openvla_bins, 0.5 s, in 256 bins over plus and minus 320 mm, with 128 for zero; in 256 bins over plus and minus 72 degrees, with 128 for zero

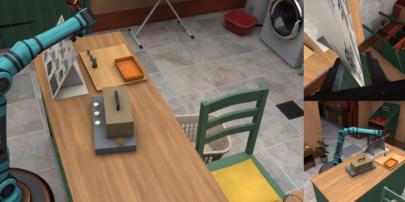R -464 -352 1929, -62 25 74, -78 -19 -59, 40. Base. Camera 1312, 5 -74 -67

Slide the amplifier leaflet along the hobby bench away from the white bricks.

128 128 128 128 128 128 1 128 128 128
